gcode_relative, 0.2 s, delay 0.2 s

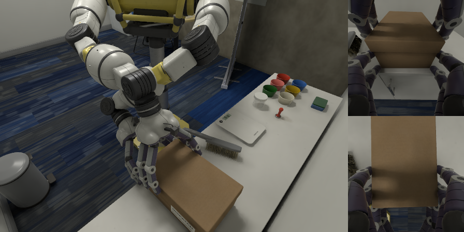R 874 305 110, 26 39 -89, 84 -55 0, 193, tips 29 -114 234, 29 104 236, -29 107 236, -29 -115 231. L 824 232 47, 51 78 -37, 84 -55 0, 187, tips 30 106 235, 29 -107 234, -29 -103 236, -29 101 236. Camera 1281 392 754, -72 -15 -67, -21 98 0

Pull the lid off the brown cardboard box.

T1 G91 G1 X0.6 Y0.3 Z18.3 A0.0 B0.0 C0.0 S178.1
T2 G91 G1 X0.0 Y-0.1 Z0.0 A0.0 B0.0 C0.0 S170.5
T2 M100 (thumb) 0.8 -8.6 0.7
T2 M100 (index) 0.0 12.0 1.8
T2 M100 (middle) 0.0 12.5 1.3
T2 M100 (ring) 0.0 -11.2 1.9
